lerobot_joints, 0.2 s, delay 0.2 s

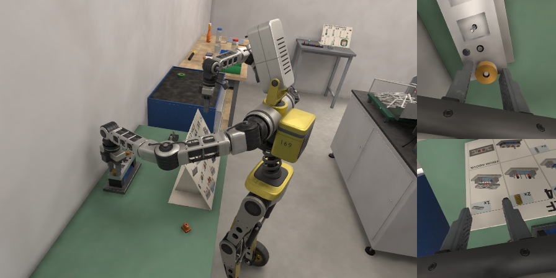R joints 120 15 -98 99 -61 85 -124, 365 4 302, 0 0 -100, -42 91 0, 44. L joints 72 51 -70 55 -103 88 -92, 532 451 101, 0 0 -100, -100 6 0, 38. Torso joints 486. Base. Camera -248 1038 910, 41 -73 -55, -83 -54 9
{"right_j1.pos": 120.2, "right_j2.pos": 14.5, "right_j3.pos": -98.4, "right_j4.pos": 99.2, "right_j5.pos": -61.1, "right_j6.pos": 85.4, "right_j7.pos": -123.7, "right_grip.pos": 40, "left_j1.pos": 71.7, "left_j2.pos": 51.1, "left_j3.pos": -69.8, "left_j4.pos": 55.0, "left_j5.pos": -102.7, "left_j6.pos": 88.2, "left_j7.pos": -91.5, "left_grip.pos": 35, "t1.pos": 485.8, "forward.pos": 0.0, "left.pos": 0.0, "turn_left.pos": 0.0}

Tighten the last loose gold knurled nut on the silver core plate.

{"right_j1.pos": 120.2, "right_j2.pos": 14.5, "right_j3.pos": -98.4, "right_j4.pos": 99.2, "right_j5.pos": -61.1, "right_j6.pos": 85.4, "right_j7.pos": -123.7, "right_grip.pos": 40, "left_j1.pos": 70.7, "left_j2.pos": 50.8, "left_j3.pos": -67.5, "left_j4.pos": 54.9, "left_j5.pos": -104.0, "left_j6.pos": 89.0, "left_j7.pos": -41.8, "left_grip.pos": 0, "t1.pos": 485.8, "forward.pos": 0.0, "left.pos": 0.0, "turn_left.pos": 0.0}
